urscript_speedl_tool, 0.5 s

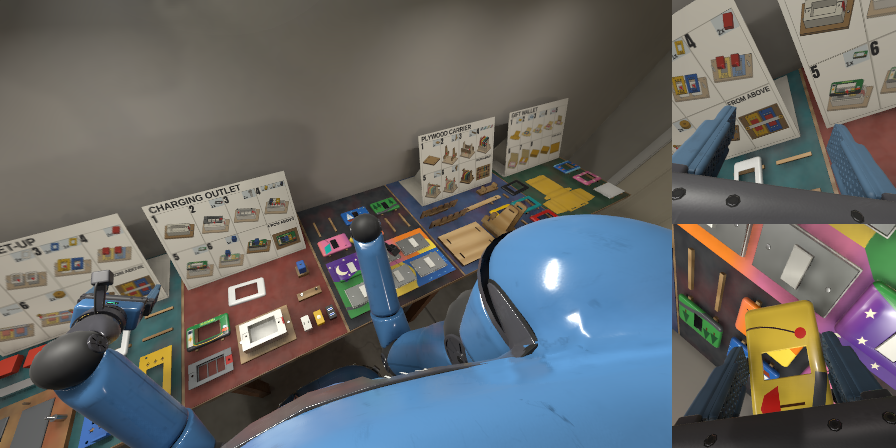R 115 625 455, 18 86 48, -40 51 -76, 69. L -487 508 222, -42 55 73, 85 51 11, 86. Base. Camera 728, 0 77 64, 100 0 0

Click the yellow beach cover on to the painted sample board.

speedl(in_tool([0.136, 0.048, -0.013, -0.05, 0.55, -1.31]), a=5) # right
rq_move(103) # right
speedl(in_tool([0.000, 0.000, 0.000, 0.00, 0.00, 0.00]), a=5) # left
rq_move(21) # left
set_base([0.000, 0.000, 0.000])
